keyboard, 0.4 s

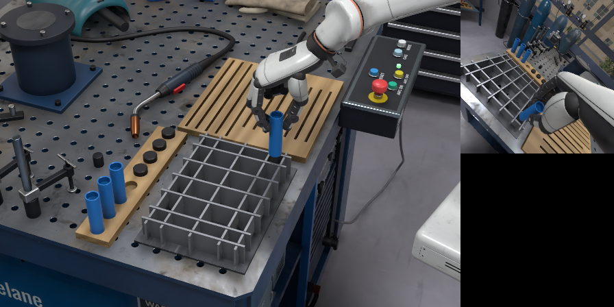R 104 968 1291, 1 100 0, -99 1 15, 19, tips 21 47 176, 34 89 178, 8 86 177, -15 61 80, -31 59 72. Base. Camera 1129, 0 63 77, 100 0 0

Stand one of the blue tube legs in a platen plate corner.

> f10 w1 x15
